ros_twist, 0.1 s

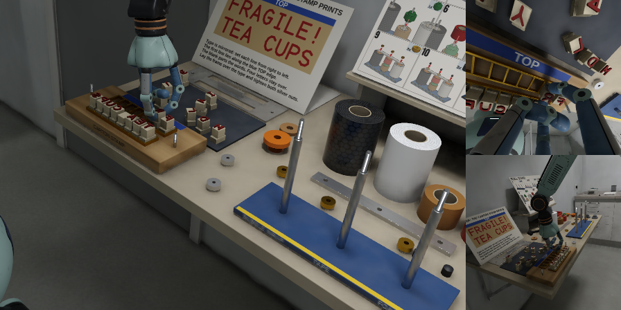R 390 -14 63, -6 -21 -98, 0 -98 21, 29, tips 0 28 102, 16 9 147, -17 9 148. Base. Camera -232 -695 589, 66 50 -56, 66 -74 11

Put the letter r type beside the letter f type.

twist: {linear: {x: -0.004, y: -0.020, z: -0.004}, angular: {x: 0.47, y: 0.00, z: 0.00}}
gripper: {position: 0.013}
thumb: {thumb_x: 0.000, thumb_y: 0.000, thumb_z: 0.000}
index: {index_x: -0.015, index_y: -0.001, index_z: -0.003}
middle: {middle_x: 0.021, middle_y: -0.004, middle_z: -0.004}
cmd_vel: {linear: {x: 0.000, y: 0.000}, angular: {z: 0.00}}
